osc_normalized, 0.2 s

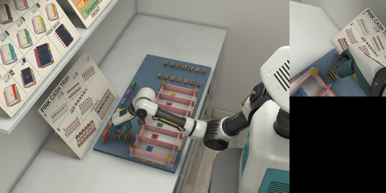R 540 -285 94, 2 1 -100, 97 26 3, 10, tips 15 29 124, 15 65 125, 7 44 74, -10 40 66, -22 39 59. Base. Camera 193 626 1261, 18 -69 -70, -97 -23 -2

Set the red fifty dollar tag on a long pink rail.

[0.168, -0.028, -0.001, -0.005, 0.002, -0.214, 0.78, 0.000, 0.000, 0.000, 0.000, 0.000, 0.000, 0.000, 0.000, 0.000, 0.000, 0.000, 0.000, 0.000, 0.000, 0.000, 0.000, 0.000, 0.000]
